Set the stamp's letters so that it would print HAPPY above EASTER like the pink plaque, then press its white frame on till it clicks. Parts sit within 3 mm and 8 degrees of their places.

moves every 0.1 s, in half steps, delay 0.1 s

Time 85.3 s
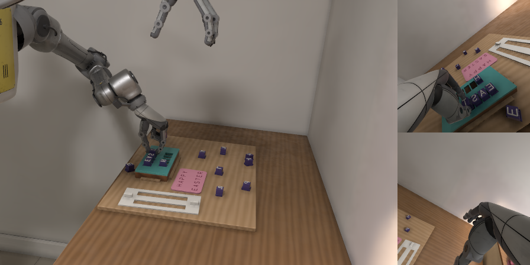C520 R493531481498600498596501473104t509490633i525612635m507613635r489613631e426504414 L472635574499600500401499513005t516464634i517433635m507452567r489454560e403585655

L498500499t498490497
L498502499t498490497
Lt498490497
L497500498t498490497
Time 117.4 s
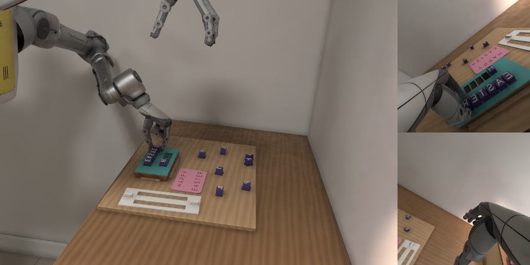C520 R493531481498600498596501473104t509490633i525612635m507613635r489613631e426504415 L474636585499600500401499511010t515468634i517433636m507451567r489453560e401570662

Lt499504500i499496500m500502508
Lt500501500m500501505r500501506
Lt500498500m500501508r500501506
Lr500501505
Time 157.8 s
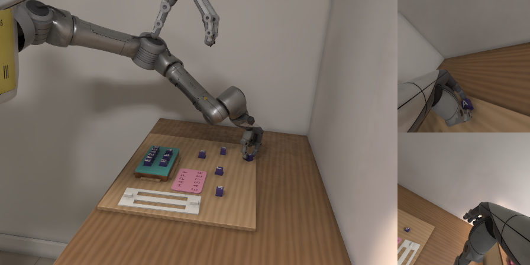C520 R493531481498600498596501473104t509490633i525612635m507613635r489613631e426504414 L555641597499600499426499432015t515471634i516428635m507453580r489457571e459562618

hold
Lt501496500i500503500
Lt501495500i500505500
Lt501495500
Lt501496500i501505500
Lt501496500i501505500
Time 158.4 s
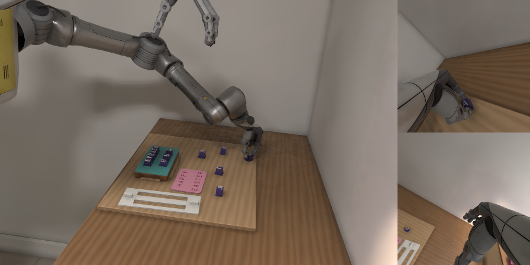C520 R493531481498600498596501473104t509490633i525612635m507613635r489613631e426504414 L555641597499600499426499432008t516467634i516432636m507453580r489457571e459562618

Lt500498499i500503499
Lt500494498i500506498m500500499r500500498
Lt501489496i501510496m500500496r500500497
Lt501488497i502510497r500500497
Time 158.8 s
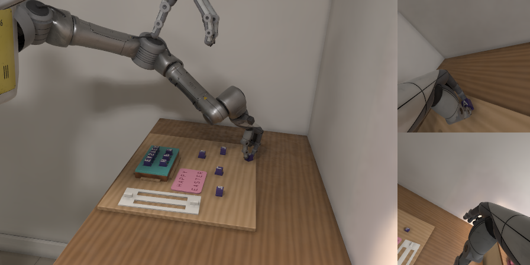C520 R493531481498600498596501473104t509490633i525612635m507613635r489613631e426504414 L555641597499600499426499432006t516466634i517433635m507453579r489457570e459562618

Lt501489497i502511497m500500497r500500497
Lt501489497m500500497r500500497
Lt501489497m500500497r500500497
Lt501489497m500500497r500500497
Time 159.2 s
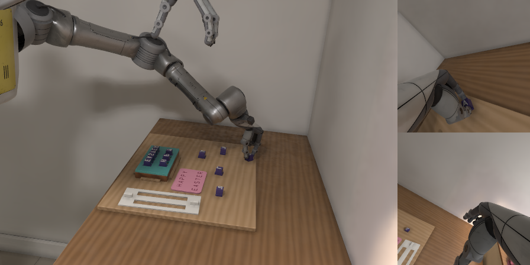C520 R493531481498600498596501473104t509490633i525612635m507613635r489613631e426504414 L555641597499600499426499432006t516465634i517434635m507453575r489457566e459562618

L497492498t501489497m500500497r500499497
L497482498
L495466497t501489497m500500497r500499497e505480503
L489450496
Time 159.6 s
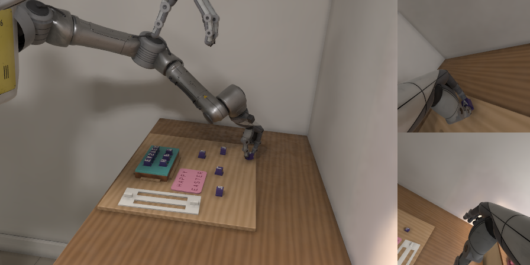C520 R493531481498600498596501473104t509490633i525612635m507613635r489613631e426504414 L555639597499600499426499432006t516465634i517434635m507453571r489456563e459561618

L476444490500506500500t501489497m500499497r500499498
L460444481500516500500
L446454477499522502500
L436464474499524502500t501489497r500499499
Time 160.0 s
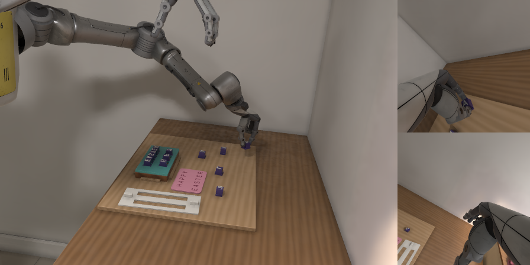C520 R493531481498600498596502473104t509490633i525612635m507613635r489613631e425505415 L549628594500600500421500438006t516465634i517434635m507452568r489455561e457553625

L431474471499522502500
L431480468499520502500
L430486465499520502500e480480525
L427490466501518503500
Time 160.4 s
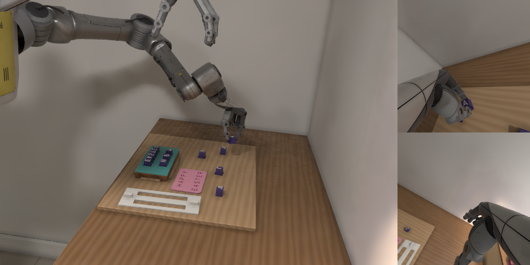C520 R493531481498600498596502473104t509490633i525612635m507613635r489613631e425505415 L535623588500600500412500452006t516465634i517434635m507452568r489454560e450548635

L429490467501518503500
L431492468499516502500
L432492466499516502500
L432492466499518502500
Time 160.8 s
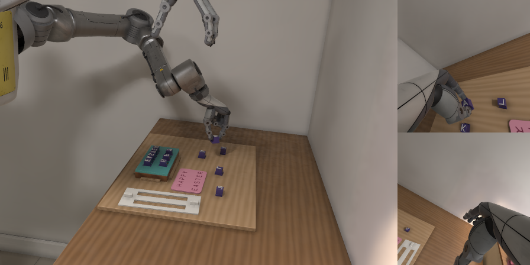C520 R493531481498600498596502473104t509490633i525612635m507613635r489613631e425505415 L521621581500600500407500463006t516465634i517434635m507452568r489454560e445544640

L429492467499518502500
L428494469499518502500
L428498469499518502500e489494510
L429502467501520503500
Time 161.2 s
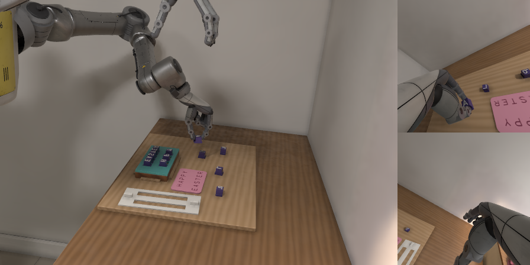C520 R493531481498600498596502473104t509490633i525612635m507613635r489613631e425505415 L506620574499600500403499476006t516465634i517434635m507452568r489454560e441543644

L428502464501524503500
L428504464499526502500
L435504468500528500500
L444510473500530500500
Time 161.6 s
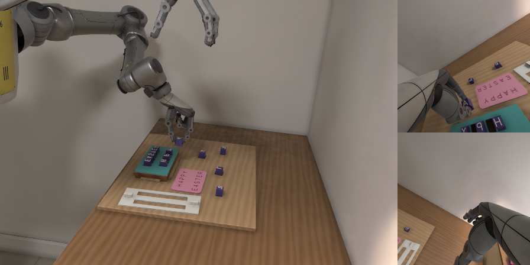C520 R493531481498600498596502473104t509490633i525612635m507613635r489613631e426504415 L491621567499600500400499494006t516465634i517434635m507452568r489454560e439543646

L457516479499526502500
L469528486499518502500
L482532492499510502500
L492528498
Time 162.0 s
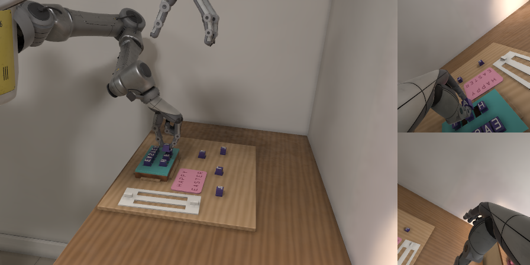C520 R492531481498600498596501473104t509490633i525612635m507613635r489613631e426504415 L483626563499600501401499510006t516465634i517434635m507452568r489454560e437546647

L496518500e504506498
L496508500
hold
hold
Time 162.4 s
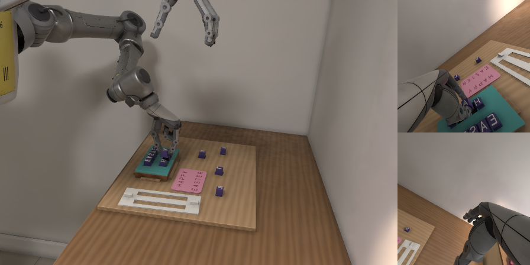C520 R493531481498600498596501473104t509490633i525612635m507613635r489613631e426505415 L483630563498600500401498511006t516465634i517434635m507452568r489454560e437548647

hold
hold
hold
L500498500
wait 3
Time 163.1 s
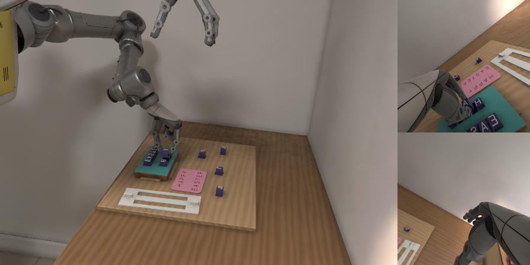C520 R493531481498600498596501473104t509490633i525612635m507613635r489613631e425504415 L483629563498600500401498511006t516465634i517434635m507452568r489454560e437548647

L499506497
L499512497
L498514499
L498514499
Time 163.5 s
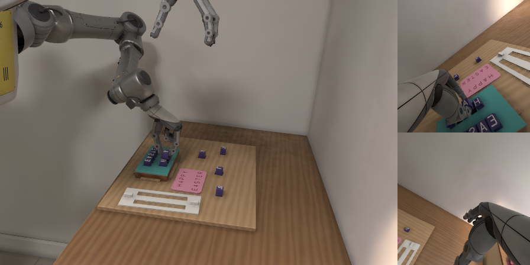C520 R493531481498600498596501473104t509490633i525612635m507613635r489613631e425504415 L483631563498600500401498511006t516465634i517434635m507452568r489454560e437549647

L498516499
L497514501
L498508499
hold
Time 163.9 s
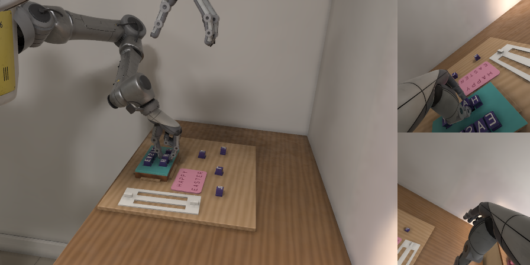C520 R493531481498600498596501473104t509490633i525612635m507613635r489613631e425504415 L483635563498600500401498511006t516465634i517434635m507452568r489454560e437551646

hold
hold
L496500500
hold
L496502500
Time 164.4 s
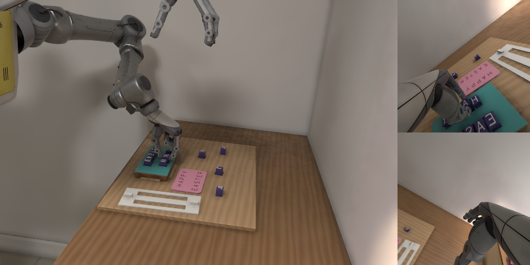C520 R493531481498600498596501473104t509490633i525612635m507613635r489613631e426504415 L483635563498600500401498511006t516465634i517434635m507452568r489454560e437552646

L496504500
L496504500
L496504500
L498498499500500500500
